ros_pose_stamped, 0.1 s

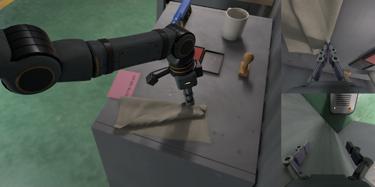R 322 -217 115, 0 0 -100, 0 100 0, 106. L 630 300 21, 24 -6 -97, 26 97 0, 3. Camera 323 -91 602, 24 61 -75, 92 -39 -3
right_pose: {position: {x: 0.3220, y: -0.2170, z: 0.1152}, orientation: {x: 0.000, y: -1.000, z: 0.000, w: 0.001}}
right_gripper: {position: 0.1059}
left_pose: {position: {x: 0.6298, y: 0.2999, z: 0.0213}, orientation: {x: 0.131, y: 0.984, z: -0.017, w: 0.122}}
left_gripper: {position: 0.0025}

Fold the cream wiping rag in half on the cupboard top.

right_pose: {position: {x: 0.3223, y: -0.2168, z: 0.1151}, orientation: {x: 0.000, y: -1.000, z: 0.001, w: 0.001}}
left_pose: {position: {x: 0.6274, y: 0.2984, z: 0.0319}, orientation: {x: 0.129, y: 0.984, z: -0.015, w: 0.119}}
left_gripper: {position: 0.0059}
